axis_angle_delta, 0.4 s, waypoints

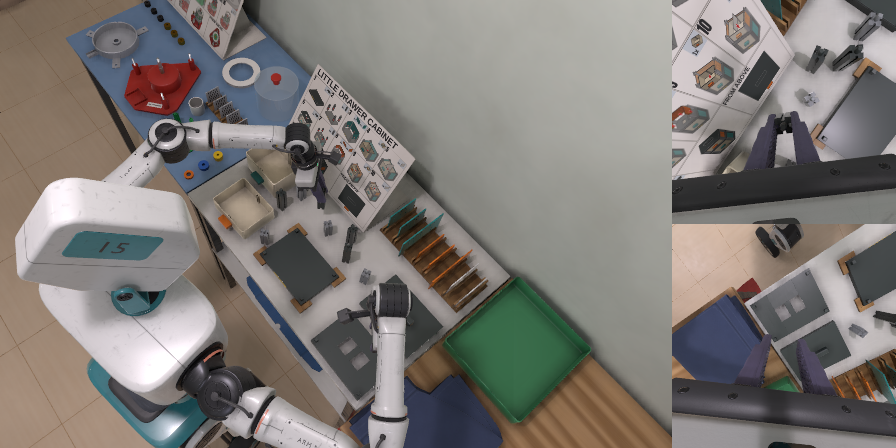R 357 -381 243, 0 0 -100, 77 64 0, 40. L 611 -2 127, 14 -22 -97, -85 -53 0, 21. Base. Camera 30 -464 1402, 37 26 -89, 65 -76 5

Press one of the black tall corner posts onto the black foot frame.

right position: 0.0 0.0 0.0; rotation: -0.98 -0.20 -0.03 0.2
left position: -7.5 0.7 2.3; rotation: 0.01 0.01 -1.00 31.8; gripper: 0.0
base: 0.0 0.0 0.0
